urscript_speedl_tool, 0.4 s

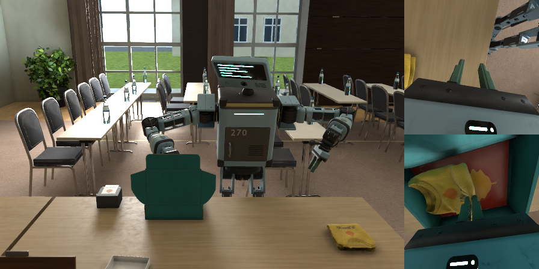R -152 841 1695, 0 100 0, -100 0 -1, 5. L 599 719 1767, -42 91 1, -1 -1 100, 33. Base. Camera 941, 0 29 96, 100 -1 0

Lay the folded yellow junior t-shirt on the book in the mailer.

speedl(in_tool([0.004, 0.087, 0.052, 0.00, 0.00, 0.00]), a=5) # right
rq_move(255) # right
speedl(in_tool([0.000, 0.000, 0.000, 0.00, 0.00, 0.00]), a=5) # left
rq_move(179) # left
set_base([0.000, 0.000, 0.000])
